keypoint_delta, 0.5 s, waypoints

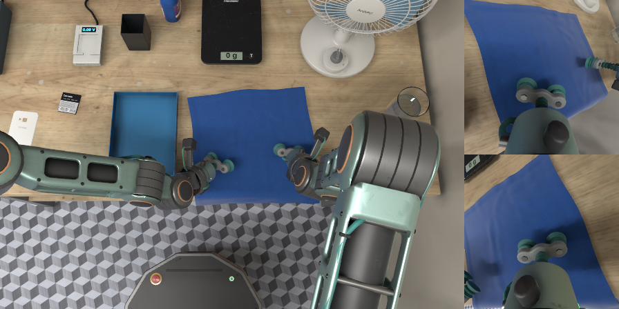R 150 897 235, -14 82 56, 98 20 -6, 40. L -24 889 203, 50 70 51, 84 -27 -46, 40. Camera 1809, 1 97 24, 100 -1 0

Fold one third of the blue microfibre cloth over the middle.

R498533484500500499500500499 L512529493499500499499501499
